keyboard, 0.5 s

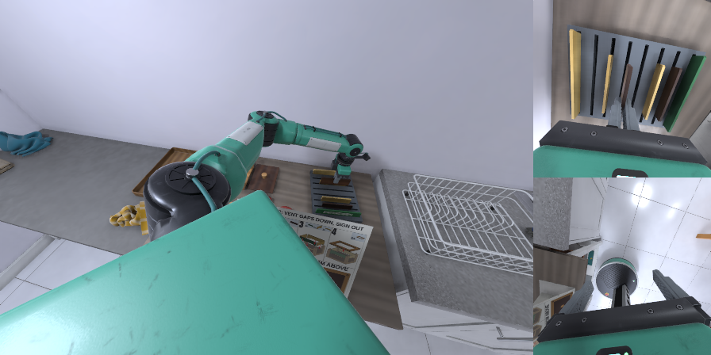R 492 457 -161, 0 100 0, 21 0 -98, 110. L 333 650 565, 0 100 0, -12 0 -99, 5. Base. Head 58 48. Camera 749, 0 75 67, 100 0 0

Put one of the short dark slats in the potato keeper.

L> a70 r64 w18 x5
